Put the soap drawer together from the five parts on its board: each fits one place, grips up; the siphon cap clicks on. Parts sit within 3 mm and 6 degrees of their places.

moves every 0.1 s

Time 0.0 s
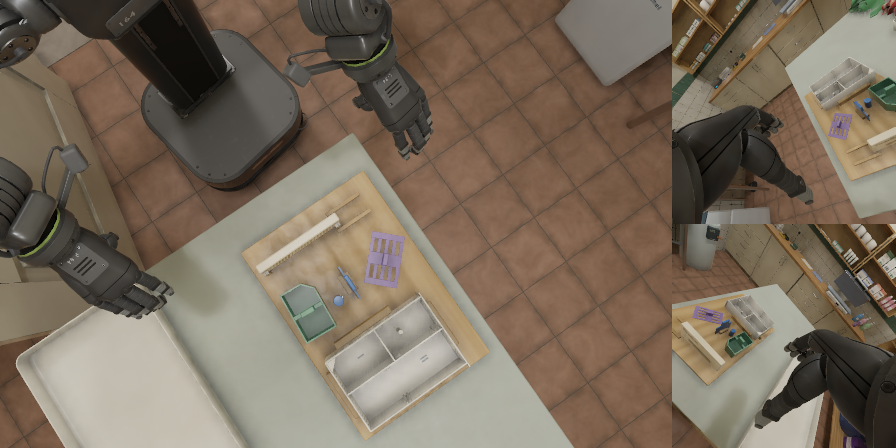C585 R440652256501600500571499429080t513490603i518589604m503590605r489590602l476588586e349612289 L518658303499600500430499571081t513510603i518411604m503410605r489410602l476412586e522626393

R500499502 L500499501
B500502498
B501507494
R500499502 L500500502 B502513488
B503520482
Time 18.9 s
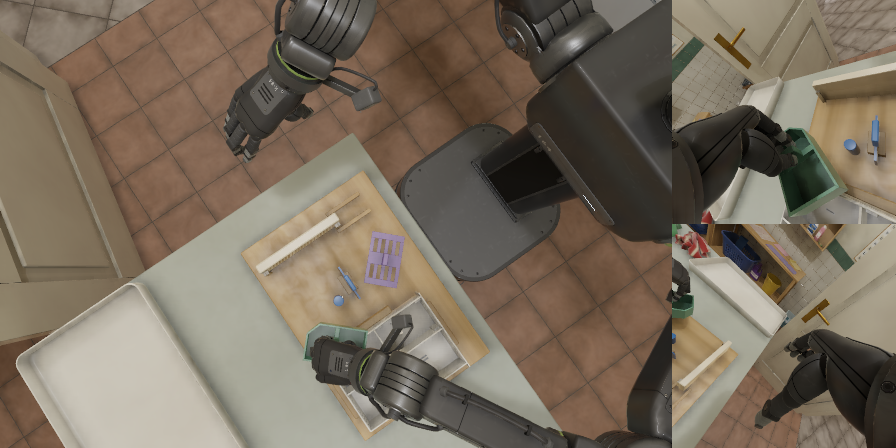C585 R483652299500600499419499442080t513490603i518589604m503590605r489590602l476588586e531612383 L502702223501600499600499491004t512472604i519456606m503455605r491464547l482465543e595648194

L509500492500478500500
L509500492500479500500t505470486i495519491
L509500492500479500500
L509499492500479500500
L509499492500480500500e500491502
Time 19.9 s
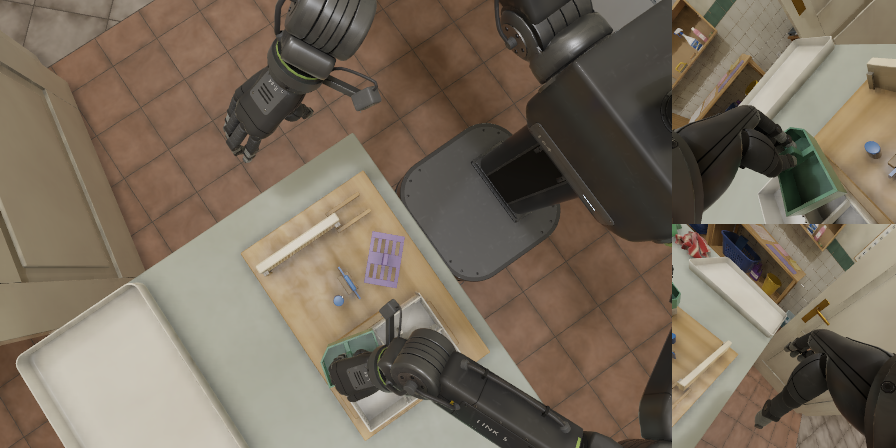C585 R483652299500600499419499442080t513490603i518589604m503590605r489590602l476588586e531612383 L508702217501600501590499544004t511473604i520457606m503455605r491464547l482465543e597643194

L510500492499484500500
L510501493500485500500
L510504493500486500500
L509506492500486500500
L509509491500487500500
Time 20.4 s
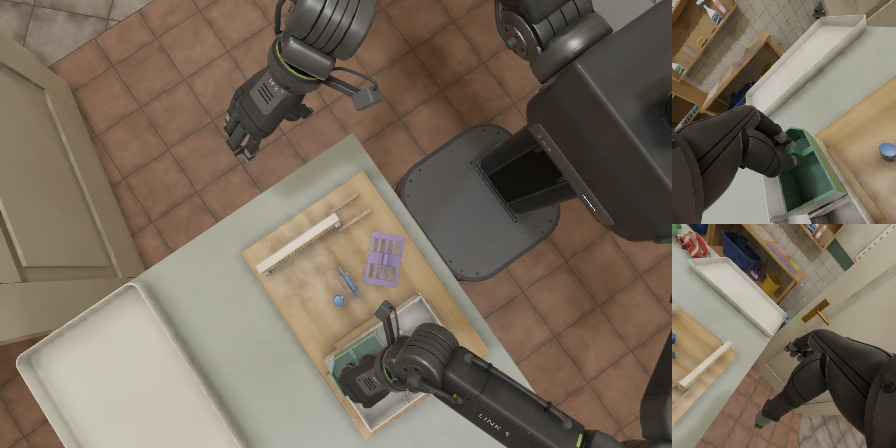C585 R483652299500600499419499442080t513490603i518589604m503590605r489590602l476588586e531612383 L512704214500600500579499562004t511473604i520457606m503455605r491464547l482465543e597643194

L507508493500490500500
hold
L503502498
hold
hold
L502502500500501501500m501513493
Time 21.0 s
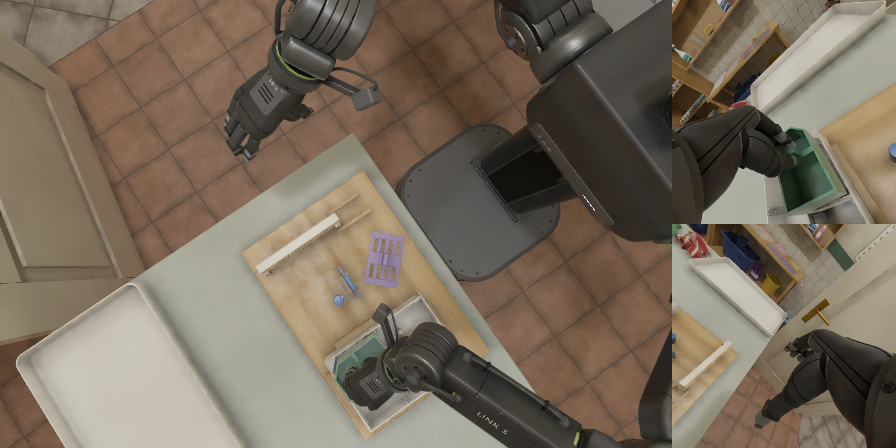C585 R483652299500600499419499442080t513490603i518589604m503590605r489590602l476588586e531612383 L513706212501600500574499567004t511473604i520457606m503455605r491464547l482465543e597644193

L502504499500502502500
L502506499501503502500m500512493
L502506499501503503500m498509496
L502504499
Lt508470486i495517491m496510495
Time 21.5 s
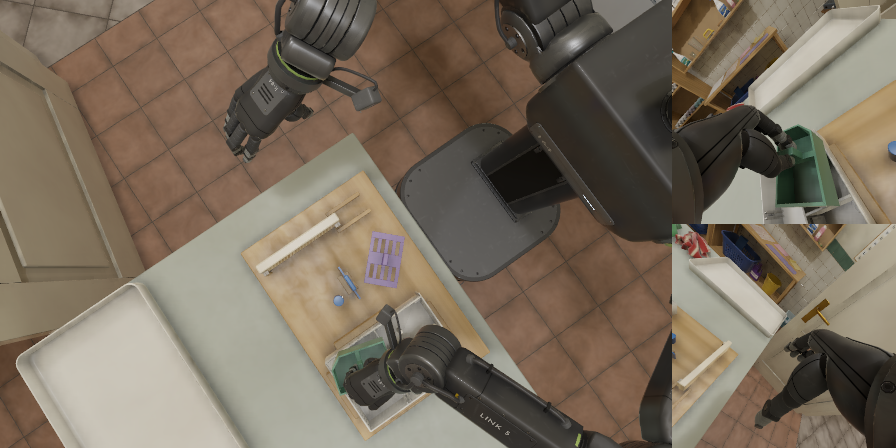C585 R483652299500600499419499442080t513490603i518589604m503590605r489590602l476588586e531612383 L513708212498600501576501565003t508471604i519458605m508453606r491464547l482465543e598646192

hold
Lt510471486m497513492
Li495517491m499515491
hold
hold
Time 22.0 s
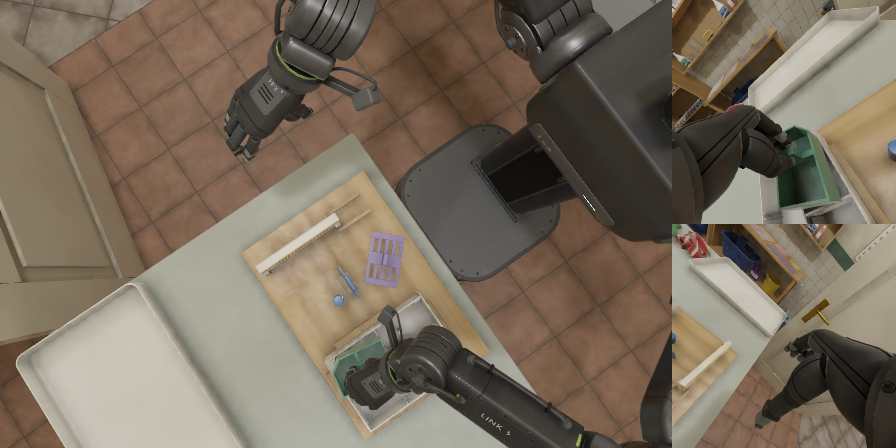C585 R483652299500600499419499442080t513490603i518589604m503590605r489590602l476588586e531612383 L513708212497600501577501564004t509472604i519458605m504454605r491464547l482465543e599646192

Lt510470486m500515492
L501499500500499500500
L501499500500496500500
L500499501500493500500m498512493e493496505
L500499501499490500500e490492508
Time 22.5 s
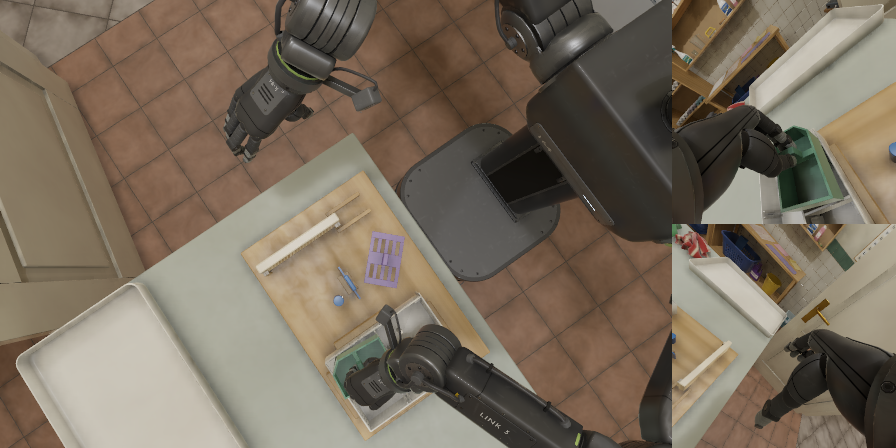C585 R483652299500600499419499442080t513490603i518589604m503590605r489590602l476588586e531612383 L513708212497600501574501567004t511472604i519457606m506454605r491464547l482465543e598646192

L500499501499489500500e488489510
L500498501499488500500t509469486m501514492
L501498501499488500500e488489511
L501498502499489500500
L501499502500491500500t509469485m499512493e491491509
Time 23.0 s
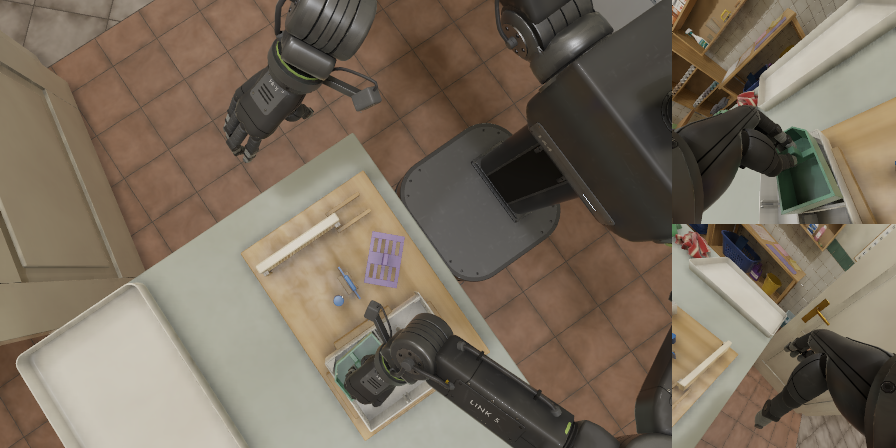C585 R483652299500600499419499442080t513490603i518589604m503590605r489590602l476588586e531612383 L513708212497600500563502577004t511472604i519457606m506455605r491464547l482465543e594642196

L501499501
Lm498511494
Lm497510495
hold
hold
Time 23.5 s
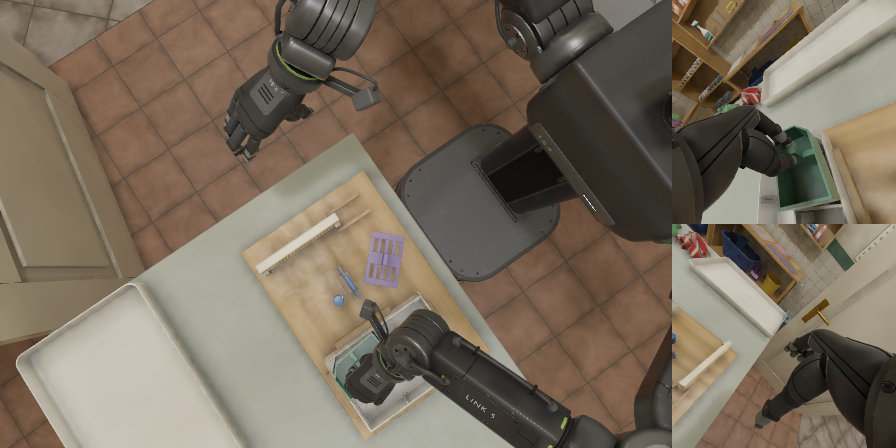C585 R483652299500600499419499442080t513490603i518589604m503590605r489590602l476588586e531612383 L513708213498600500560502580004t511472604i519457606m508454605r491464547l482465543e592640197

L502499499501502501500t509474489i496515493m497509496
L502499499503503502500t509477491i497513494m497507497
L503499498504505503500t509480492i497512495m497506497
L503499498505506503500t509482493i496511495
L503499498506506503500t508483494
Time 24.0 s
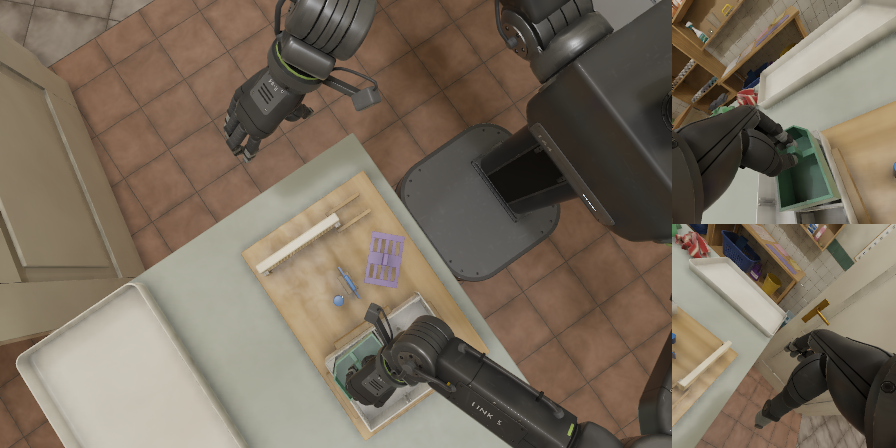C585 R483652299500600499419499442080t513490603i518589604m503590605r489590602l476588586e531612383 L513708212496600503563500578005t513472604i522456606m506453605r491464547l482465543e595641195

L503499498505505503500t507485495i495511496
L502499498504504503500t506485495i497510496
Lt505486496m500505498
Li499510496
Li499508497
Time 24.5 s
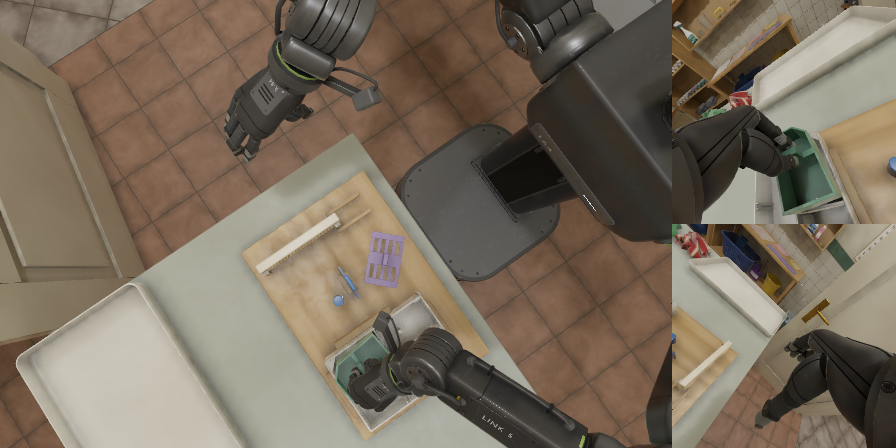C585 R483652299500600499419499442080t513490603i518589604m503590605r489590602l476588586e531612383 L513708212493599508567499574005t512474605i520458605m506455604r491464547l482465543e598642193

hold
Lt506485495
Lm499503498
L501499500500502499500m499503499
L500499501501505499500
L499499501502507499500
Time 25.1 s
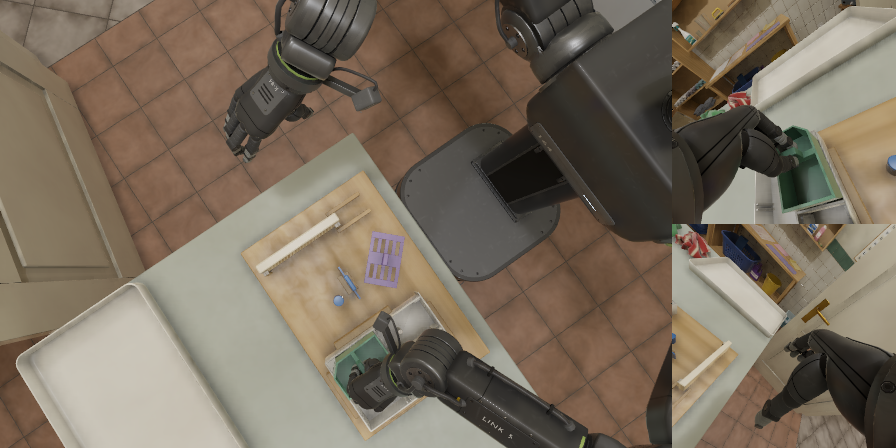C585 R483652299500600499419499442080t513490603i518589604m503590605r489590602l476588586e531612383 L513708212494599509569498573005t512474605i521458605m506454605r491464547l482465543e599642193

L499499501502507499500
hold
L500499500500503500500
hold
hold
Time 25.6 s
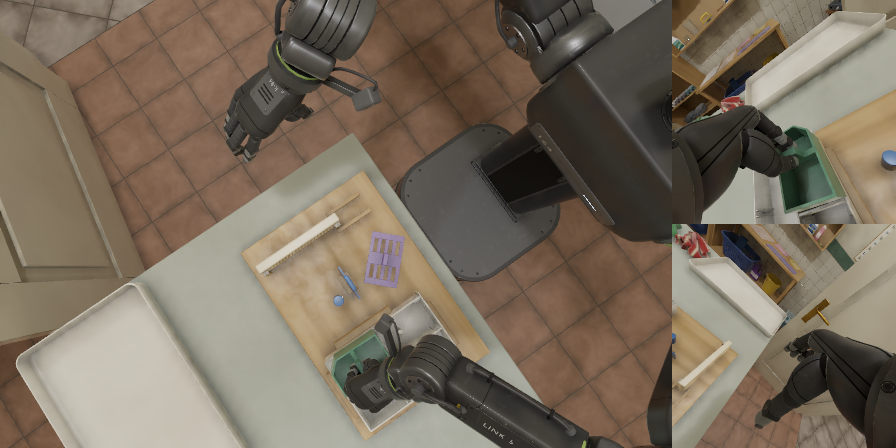C585 R483652299500600499419499442080t513490603i518589604m503590605r489590602l476588586e531612383 L512708212495599511573496568005t512474605i521458605m506454605r491464547l482465543e599643192

hold
hold
hold
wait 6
Lt505485496i497506498
hold
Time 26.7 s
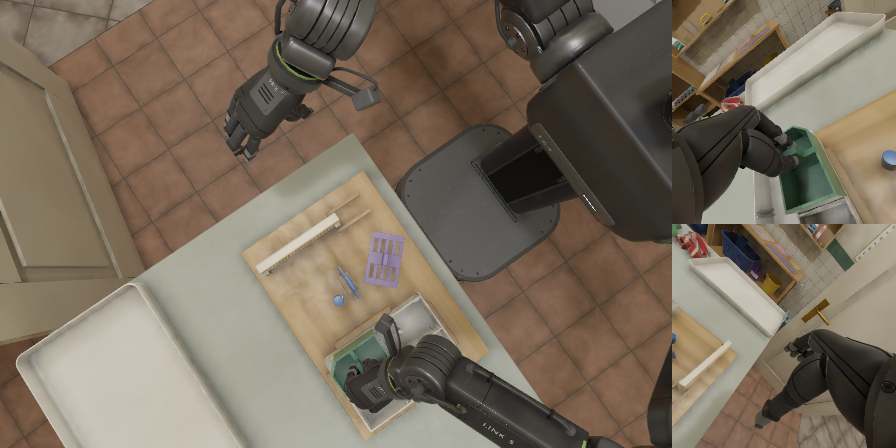C585 R483652299500600499419499442080t513490603i518589604m503590605r489590602l476588586e531612383 L512708212495599511573497568006t513474605i520457606m506454605r491464547l482465543e599643192

hold
L502499500499500499500
L502499500498499498500
L502499500497499498500
L502499500496499497500
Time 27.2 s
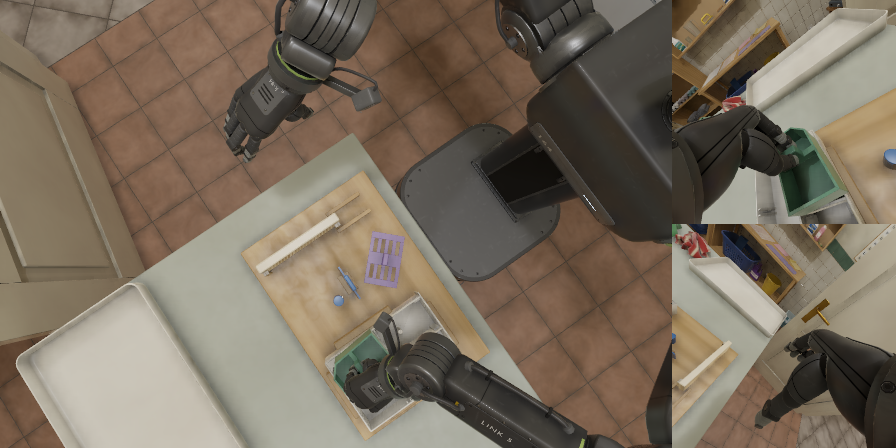C585 R483652299500600499419499442080t513490603i518589604m503590605r489590602l476588586e531612383 L513708212497600508573497568006t513473605i520456606m505454605r491464547l482465543e599642193

L502500499495499497500
L502500499495499497500
hold
hold
hold
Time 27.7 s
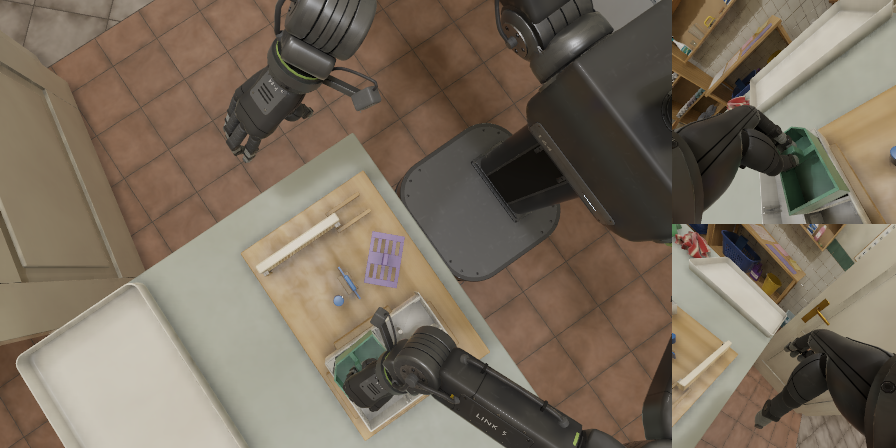C585 R483652299500600499419499442080t513490603i518589604m503590605r489590602l476588586e531612383 L513708212500600504572498569006t513473605i520456606m506454605r491464547l482465543e597641194

Lt503486495i499507497
hold
hold
L502498500501502501500
L502497500503504501500
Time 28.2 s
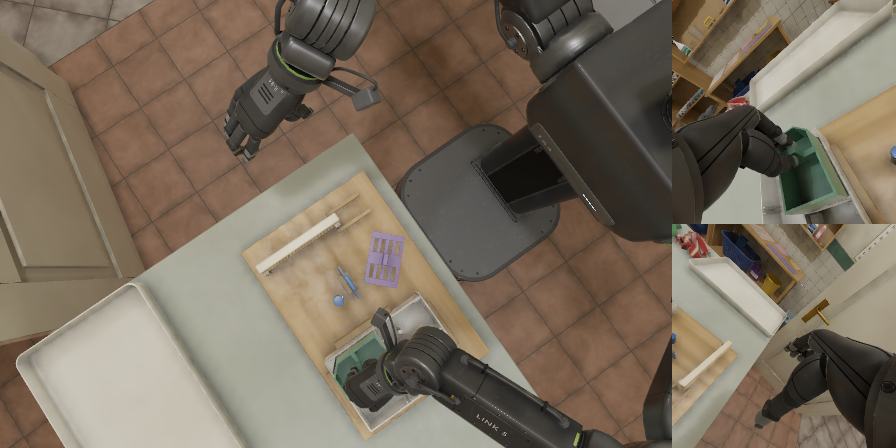C585 R483652299500600499419499442080t513490603i518589604m503590605r489590602l476588586e531612383 L513708212499600504573498569005t512474605i521457606m506454605r491464547l482465543e597641194

L503496499504506502500
L503496498504506502500e510500494
L503498498504505502500e509500495
L502499499503504502500
L501501500m499504498
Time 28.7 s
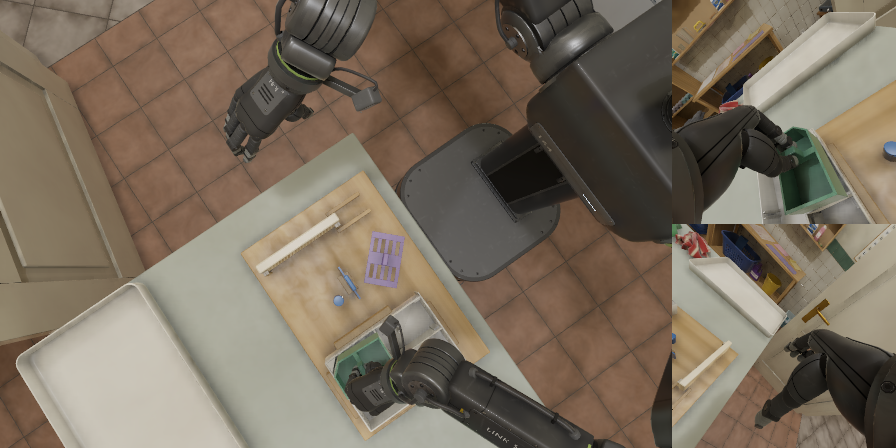C585 R483652299500600499419499442080t513490603i518589604m503590605r489590602l476588586e531612383 L513707211498600509577496563005t512474605i521457606m506454605r491464547l482465543e600641192

L500502500
hold
L501501500
hold
hold
L502499500501498501500
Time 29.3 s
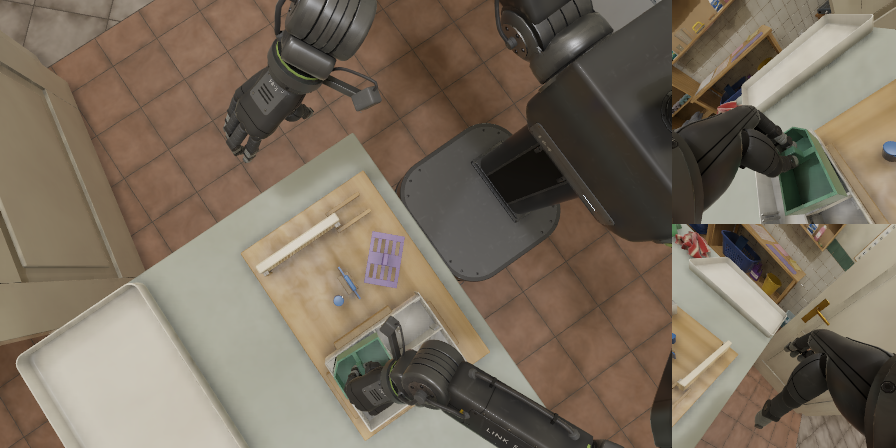C585 R483652299500600499419499442080t513490603i518589604m503590605r489590602l476588586e531612383 L513708211497600509578496563005t512474605i521457606m505454605r491464547l482465543e600642192

L502500500501497502500
L503500500501496503500
L503501500500496504500
L503501501499497504500m500505497
L503502501498498504500
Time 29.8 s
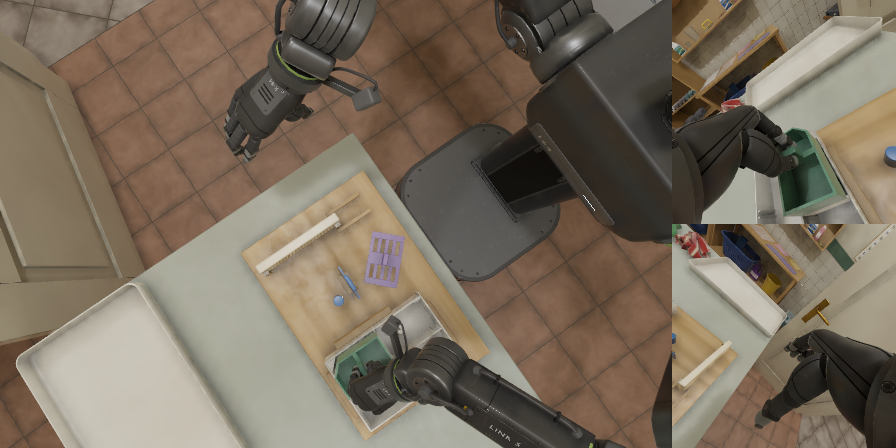C585 R483652299500600499419499442080t513490603i518589604m503590605r489590602l476588586e531612383 L514708211492599509575499566005t512474605i521457606m505455605r491464547l482465543e601643191

L504502500497499503500
hold
L503501499498500500500
hold
hold
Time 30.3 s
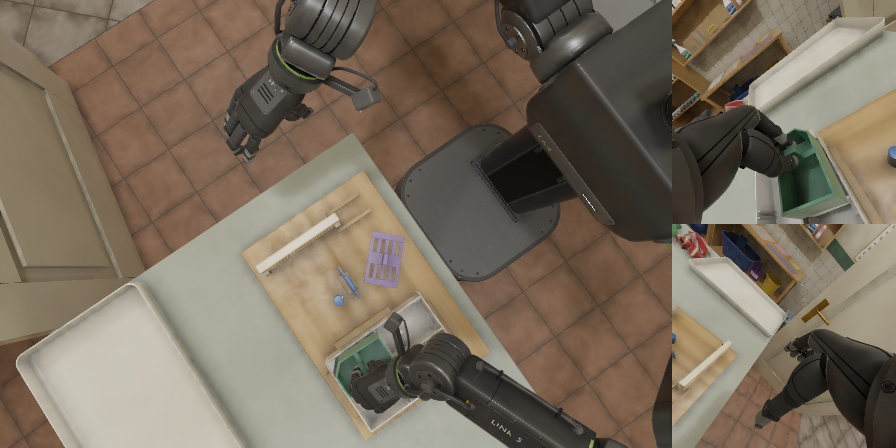C585 R483652299500600499419499442080t513490603i518589604m503590605r489590602l476588586e531612383 L514709211491599507575502567005t513473604i521457606m505454605r491464547l482465543e601643191

hold
hold
L501500499
L500500498
L499501498
L498500499
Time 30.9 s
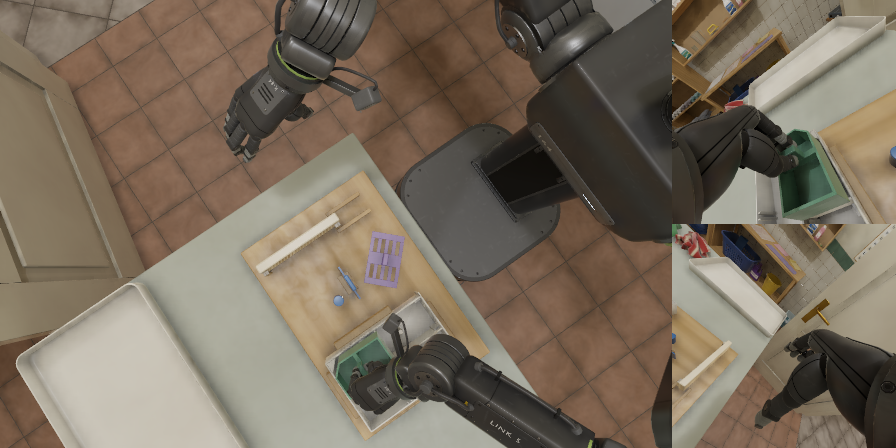C585 R483652299500600499419499442080t513490603i518589604m503590605r489590602l476588586e531612383 L514709211491599507575502567005t513473604i521457606m505454605r491464547l482465543e601643191

L498500499
hold
hold
hold
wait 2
L501499500500500501500
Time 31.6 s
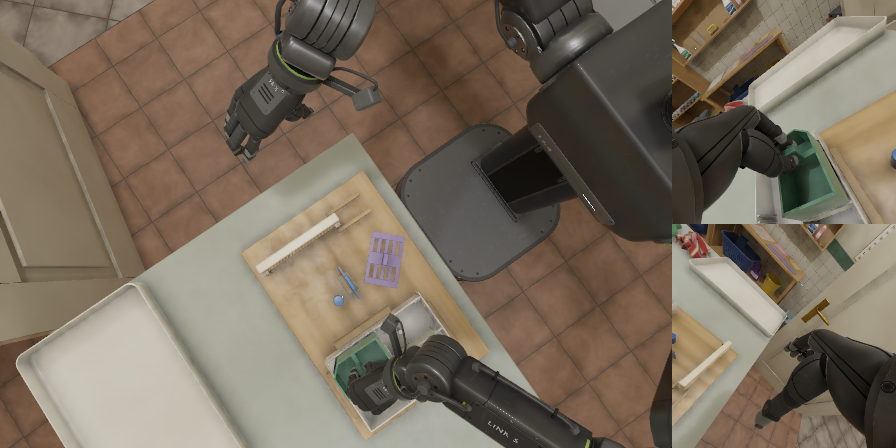C585 R483652299500600499419499442080t513490603i518589604m503590605r489590602l476588586e531612383 L513709211491599507575502567005t513473604i521457606m505454605r491464547l482465543e601643191

L501500500
hold
hold
hold
L500499500499500501500
L499499501498500501500
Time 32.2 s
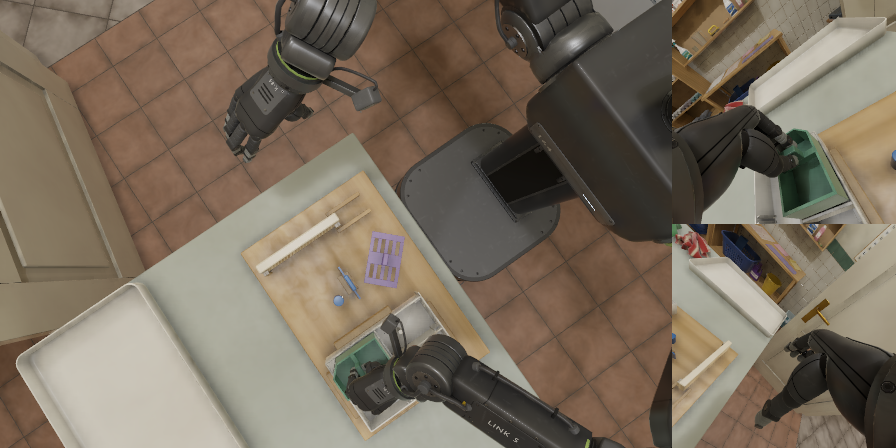C585 R483652299500600499419499442080t513490603i518589604m503590605r489590602l476588586e531612383 L513709211490599506575503567005t513473604i521457606m505454605r491464547l482465543e601644191

L499499502497501502500
L499499503496501503500
L500499503495500503500
L501499504495500503500
L502500504495500502500
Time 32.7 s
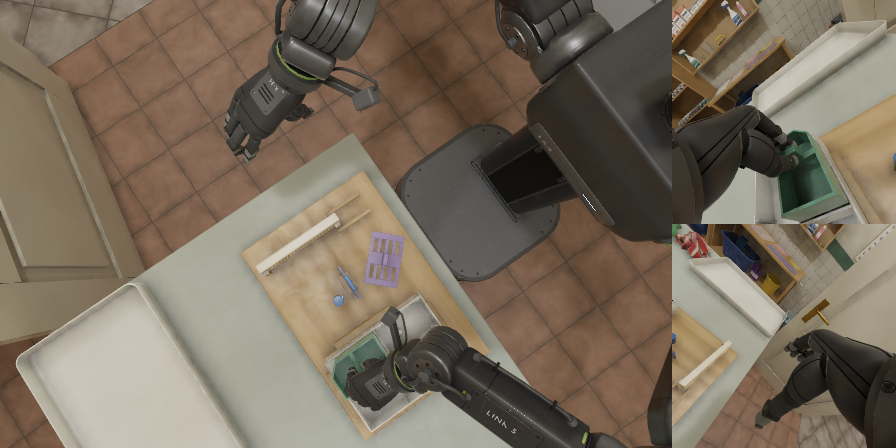C585 R483652299500600499419499442080t513490603i518589604m503590605r489590602l476588586e531612383 L512709212487599501575509566005t513473604i521457606m505454605r491464547l482465543e600644192

L502501503496500502500
L502502502497500502500
L502503501
L501503501498500501500e497499502
L501503501
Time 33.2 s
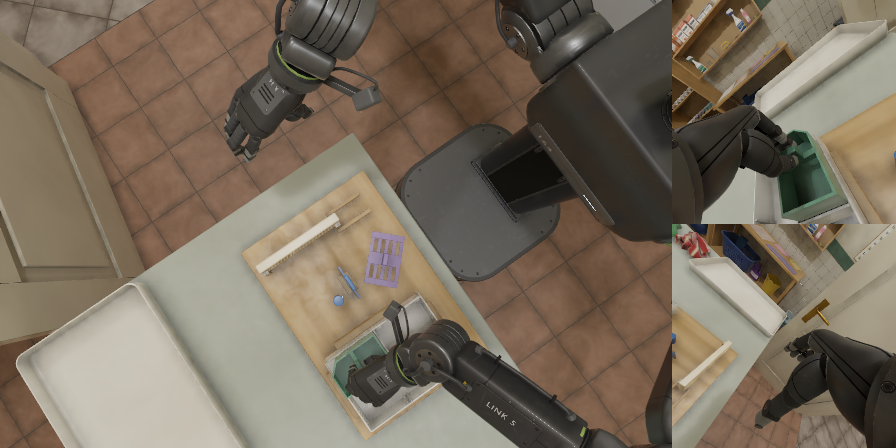C585 R483652299500600499419499442080t513490603i518589604m503590605r489590602l476588586e531612383 L512710212486599497575513565005t513473604i521457606m505454605r491464547l482465543e599644192

hold
L501501500
Lm500504498
hold
hold
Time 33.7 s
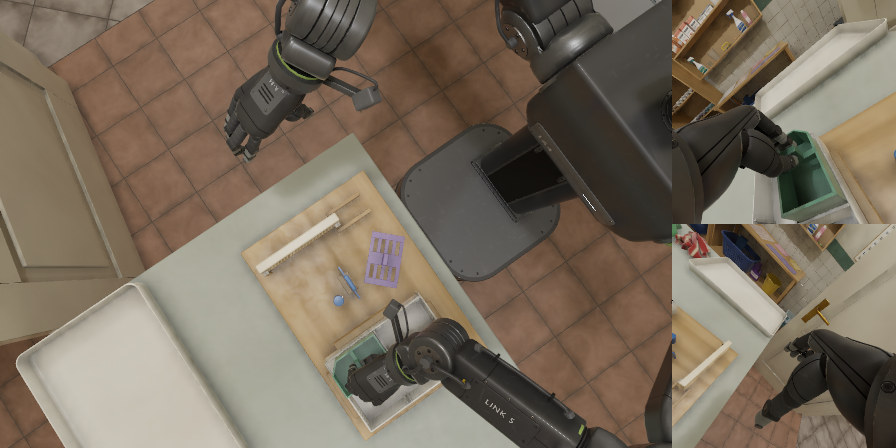C585 R483652299500600499419499442080t513490603i518589604m503590605r489590602l476588586e531612383 L512711212486599496575513565005t513473604i521457606m505454605r491464547l482465543e598644193

L502502500501500501500
L502504500502501501500
L502506499
L502507499501501502500
L502509499
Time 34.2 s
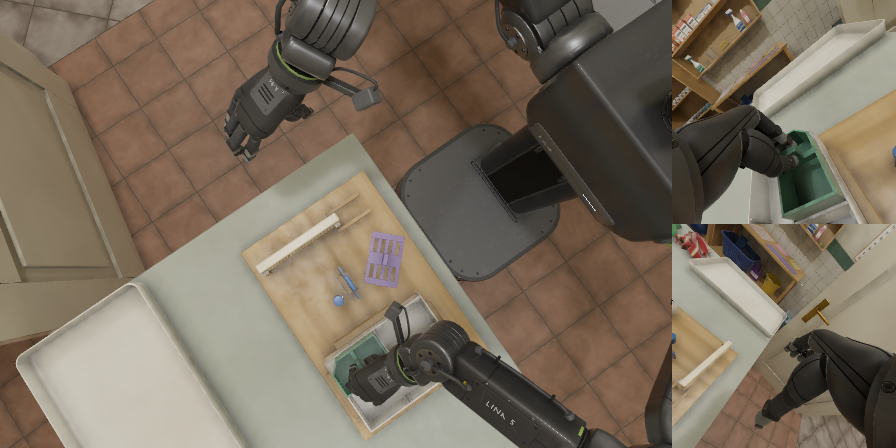C585 R483652299500600499419499442080t513490603i518589604m503590605r489590602l476588586e531612383 L513713212484599498575513565005t513473604i521457606m506454605r491464547l482465543e599645192

L502510500
L501511500
L501510500
L501510500
L501510500
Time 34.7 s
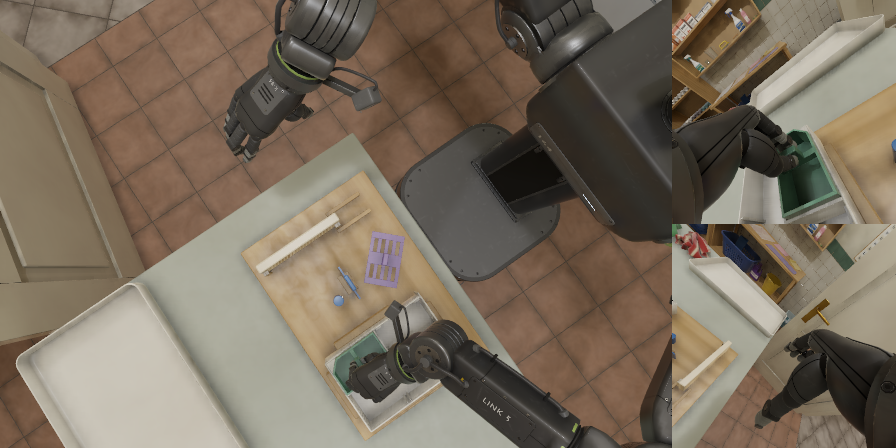C585 R483652299500600499419499442080t513490603i518589604m503590605r489590602l476588586e531612383 L513717212484599498575514565005t513473604i521457606m506454605r491464547l482465543e599648191

L500510500
L500509500
L501508500
L501507500
hold
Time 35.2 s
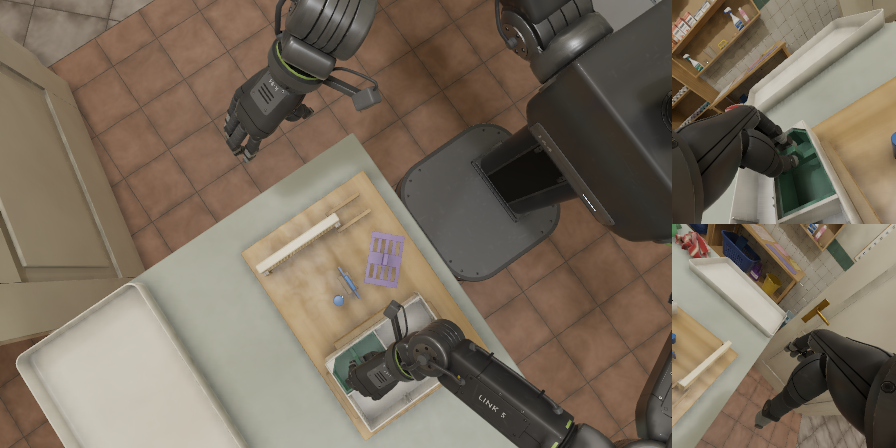C585 R483652299500600499419499442080t513490603i518589604m503590605r489590602l476588586e531612383 L513721212484599498575514565005t513473604i521457606m506454605r491464547l482465543e598650191

hold
L501501501
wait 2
Lt502493498i499504499m500502499
Lt500501500i500499500m500501500
Lm500499500
Lt500502500i500498500m500498500
Lt500502500i500497501m500497500
L502501500t500502500i500496501m500497500
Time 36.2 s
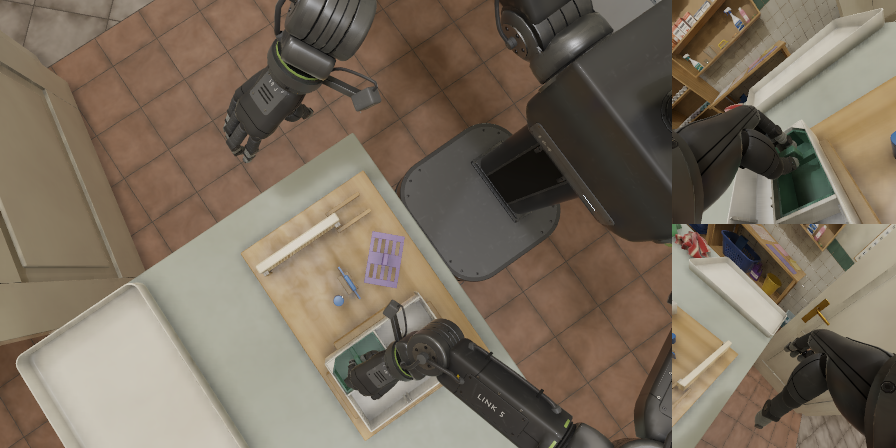C585 R483652299500600499419499442080t513490603i518589604m503590605r489590602l476588586e531612383 L513721212484599498575514565010t512476605i520456606m506452605r491464547l482465543e598651191

Lt501508500i499486499m500491500r500502502l500501503
Lt500511500i499485499m500487500r500501503
Lt500508500i500484499r500502506l501502505
Lt500503500i500491499m500493500l500501502
Lt500498500r500500503
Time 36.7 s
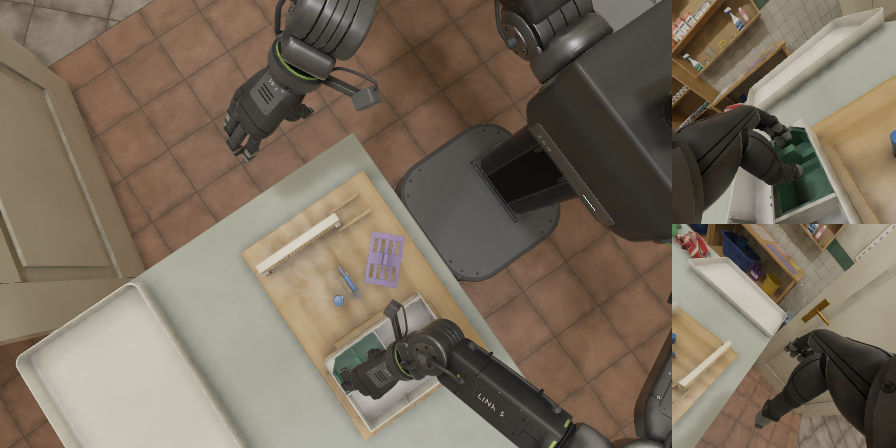C585 R483652299500600499419499442080t513490603i518589604m503590605r489590602l476588586e531612383 L513721212484599498575514565035t512486605i520438606m506439605r492466552l482467547e598651191

Lt500498500r500500502l500500501
L501498500r500500502
L500490500e500492501
L500481500l500500501e502485501
L500475500l500500501
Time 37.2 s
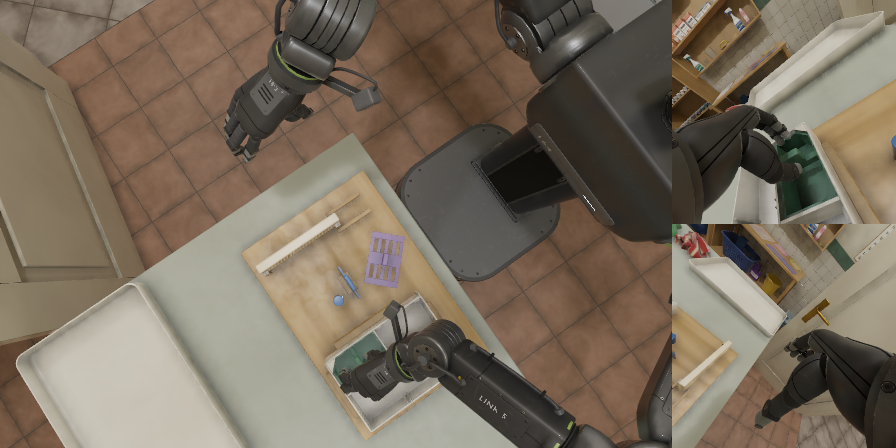C585 R483652299500600499419499442080t513490603i518589604m503590605r489590602l476588586e531612383 L512718212483599498575514565034t513484605i520438605m506438605r492466555l482467548e598649192

L500473502501501499500l500500501
L500476509501501496500l501500501
L499480519501503493500
L497484532501504489500
L495487543501505487500l500500501
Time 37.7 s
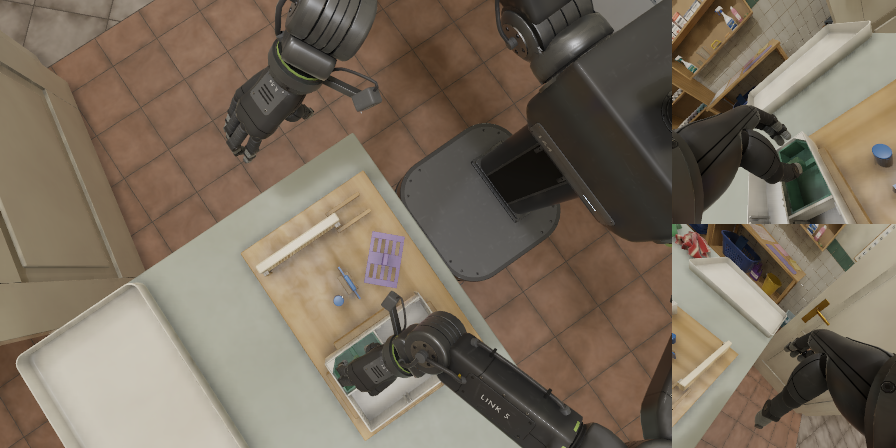C585 R483652299500600499419499442080t513490603i518589604m503590605r489590602l476588586e531612383 L512710218491600500578507563034t513484605i520438605m506438605r492466555l482467549e597643194

L495491548501505488500e471488525
L496495548501505492500e472491525
L497500546501504495500
L498504543501503498500
L498508539
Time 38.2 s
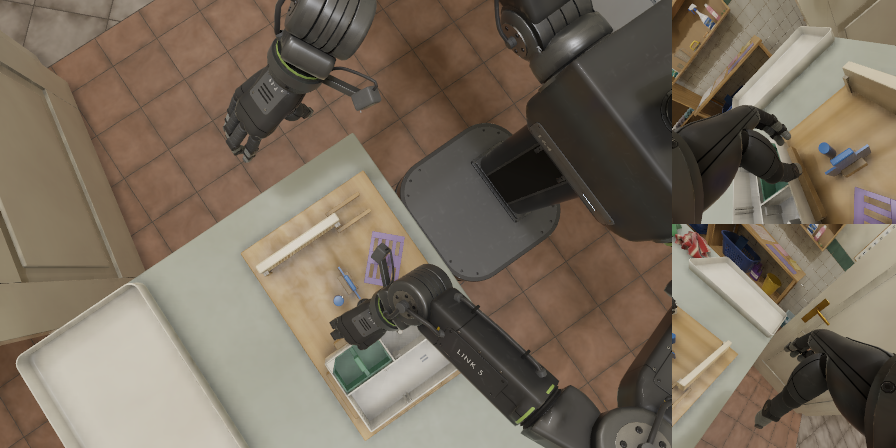C585 R483652299500600499419499442080t513490603i518589604m503590605r489590602l476588586e531612383 L510709237501600501581499558034t513484605i520438605m506438605r492466555l482467550e586640203

L499511536500502500500
L499512532
L499512527
L499508518
hold
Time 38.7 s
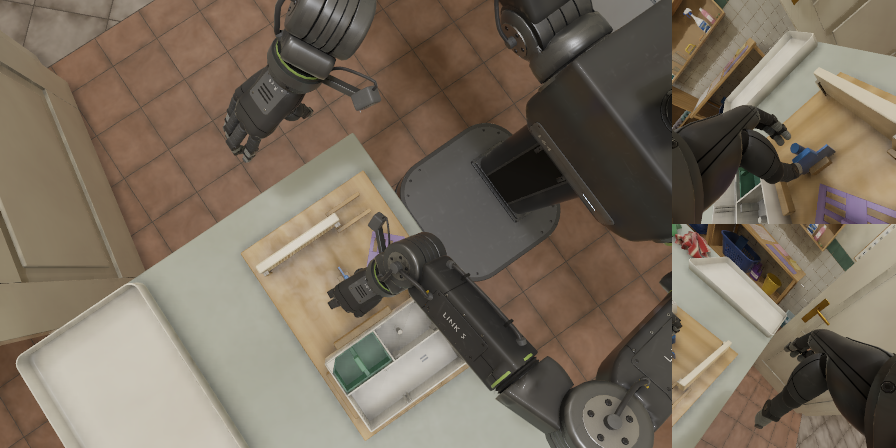C585 R483652299500600499419499442080t513490603i518589604m503590605r489590602l476588586e531612383 L509714248501600501582499557034t513484605i520438605m506438605r492466555l482467550e579643209

hold
hold
hold
hold
L501504500
L501509500500501500500e497505502
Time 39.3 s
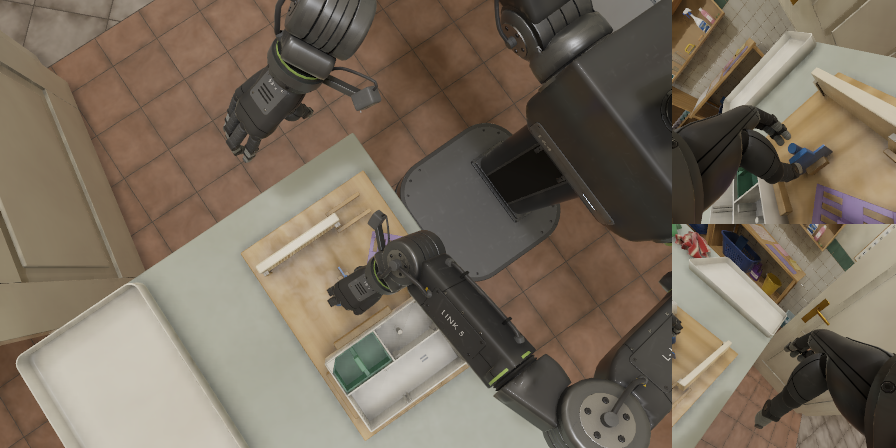C585 R483652299500600499419499442080t513490603i518589604m503590605r489590602l476588586e531612383 L509715248501600501582499557034t513484605i520438605m506438605r492466555l482467550e578643210

L500515500500501501500e497506502
L500517500
L500517500
L501515500
L501510500
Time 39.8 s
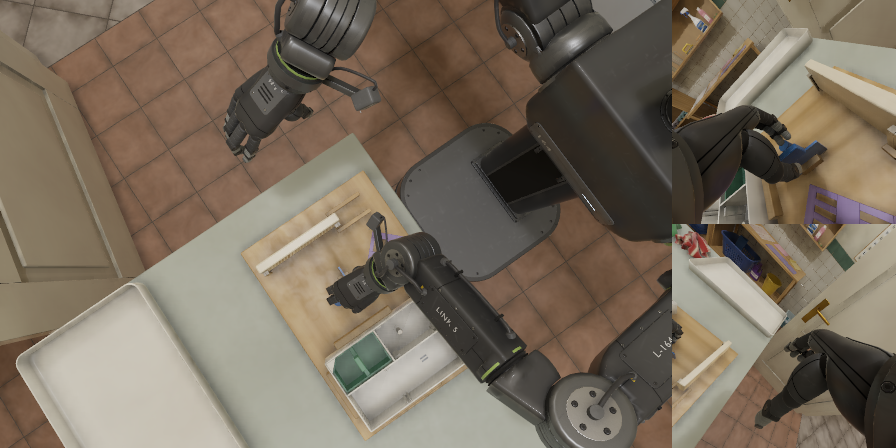C585 R483652299500600499419499442080t513490603i518589604m503590605r489590602l476588586e531612383 L508721249500600501583499556034t513484605i520438605m506438605r492466555l482467550e577646211

hold
hold
hold
hold
Lt500495500i500504500m500504500
hold
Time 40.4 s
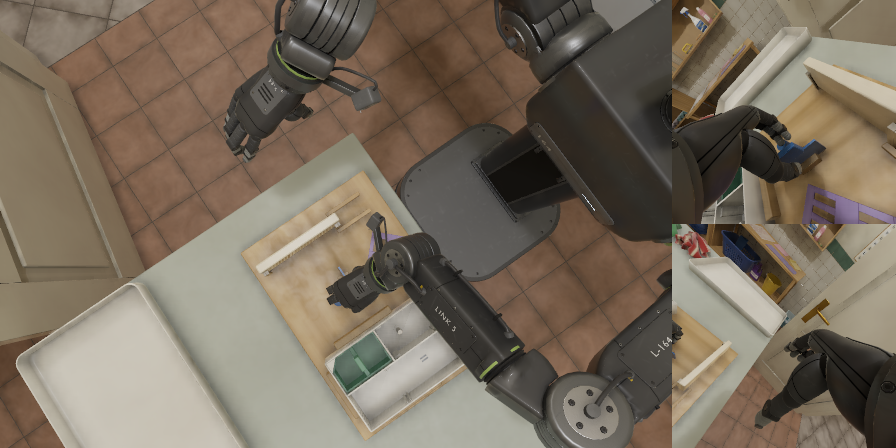C585 R483652299500600499419499442080t513490603i518589604m503590605r489590602l476588586e531612383 L508722249500600501583499556030t513482605i520439605m506440605r492466555l482467550e577647211

Lt500495500i500504500m500504500
Lt500495500i500504500m500505500
Lt500495500i500504500
Li500504500m500505500
Lt500496500i500505500m500505500
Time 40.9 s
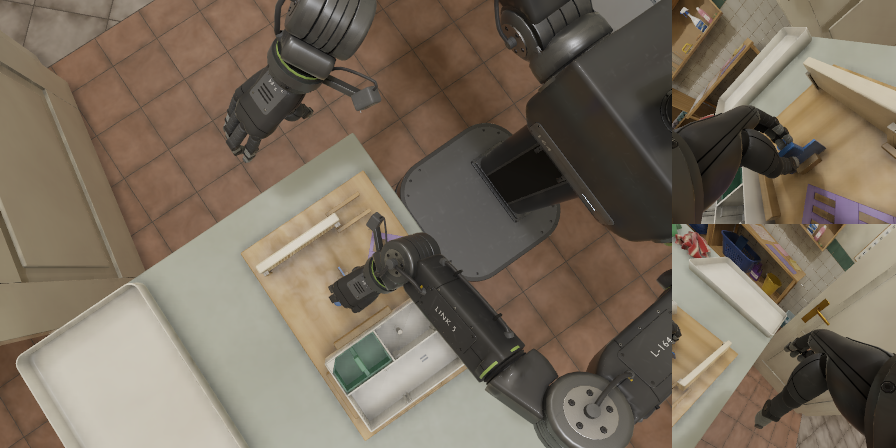C585 R483652299500600499419499442080t513490603i518589604m503590605r489590602l476588586e531612383 L508722249500600501583499556017t513475605i520445605m506446605r492466555l482467550e577647211

Lt500495500i500505500m500505500
Lt500495500i500505500m500505500
Lt500495500i500505500m500505500
Lt500495500i500505500m500505500
Li500505500m500503500
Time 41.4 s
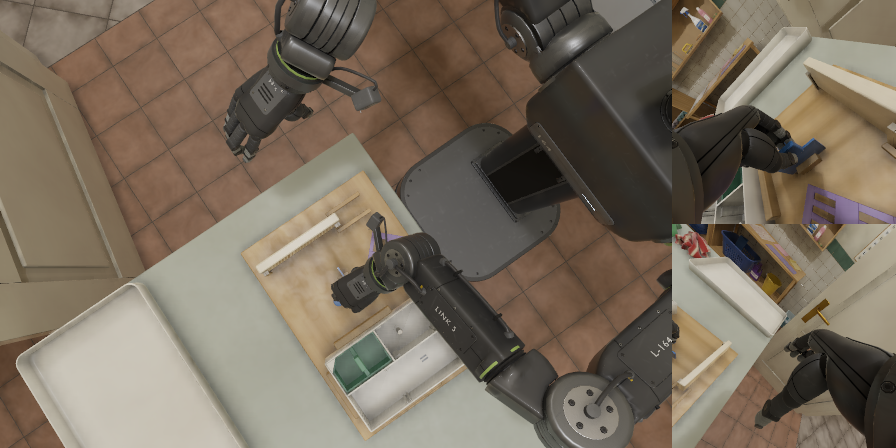C585 R483652299500600499419499442080t513490603i518589604m503590605r489590602l476588586e531612383 L508722249500600501583499556005t513470605i520452606m506452606r492466555l482467550e577647211

Lt500497499i500501499m499501499
Lt500492497i499502498m499503498l500500499
Lt501488495i499504498m499505497r500500497l500500498
Lt501486495i499506498m500506497l501500498
Lt501488495l501500498
